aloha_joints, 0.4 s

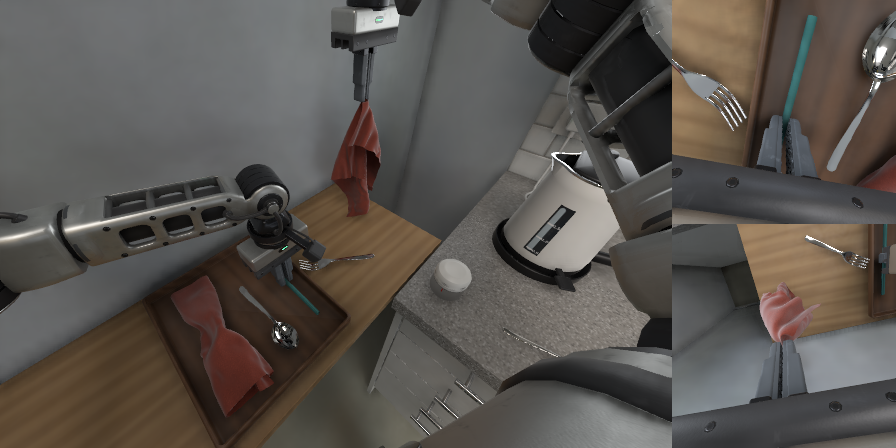R joints 113 31 -98 55 -76 104 1, 556 -260 289, 0 0 -100, -40 92 0, 1. L joints 80 7 -95 87 -100 84 -76, 408 -38 21, -1 0 -100, -40 92 1, 6. Torso joints 477. Base. Head -22 45. Camera 115 -30 443, 66 -27 -71, -37 -93 0
[1.392, 0.125, -1.653, 1.512, -1.738, 1.463, -1.327, 0.06, 1.971, 0.541, -1.707, 0.965, -1.329, 1.822, 0.025, 0.01, 0.477, 0.000, 0.000, 0.000, -0.384, 0.785]

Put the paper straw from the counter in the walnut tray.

[1.392, 0.127, -1.654, 1.518, -1.741, 1.460, -1.323, 0.20, 1.971, 0.540, -1.707, 0.965, -1.329, 1.823, 0.025, 0.01, 0.477, 0.000, 0.000, 0.000, -0.383, 0.785]
